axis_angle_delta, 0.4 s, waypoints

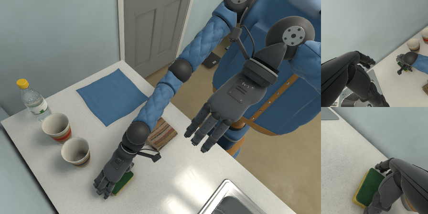R 684 -147 26, 0 0 -100, 100 7 0, 96, tips 14 -20 119, 30 115 119, 6 119 122, -19 114 117. L 498 -27 388, 0 0 -100, -100 0 0, 96, tips 17 13 122, 29 -106 123, 6 -107 125, -18 -107 121. Camera 773 19 758, -48 -33 -82, -71 70 13

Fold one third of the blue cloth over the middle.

right position: -2.1 -0.1 4.7; thumb: 0.0 0.0 0.0; index: 0.1 0.6 -0.2; middle: 0.0 0.4 -0.1; ring: 0.0 0.5 -0.1
left position: 0.0 0.0 0.0; rotation: -0.28 -0.96 0.02 0.1
